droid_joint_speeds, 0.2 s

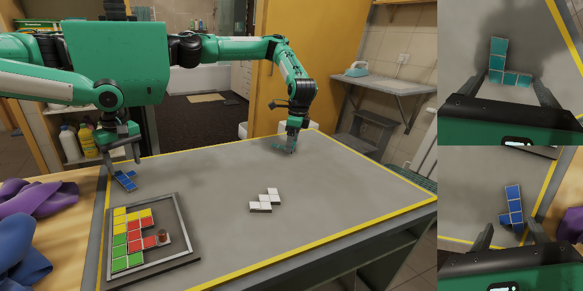R joints 98 23 -109 119 -91 73 -111, 432 -33 64, 0 0 -100, 44 -90 0, 68. L joints 55 91 -70 110 85 -76 -118, 429 553 31, 0 0 -100, -68 74 0, 96. Torso joints 656. Camera 1032 50 427, -83 29 -48, 33 95 1

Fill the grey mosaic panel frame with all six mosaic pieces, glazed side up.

[0.00, 0.00, 0.00, 0.00, 0.00, 0.00, 0.00, 0.38, 0.00, 0.01, 0.00, 0.00, 0.01, 0.00, 0.00, 0.13, 0.000]
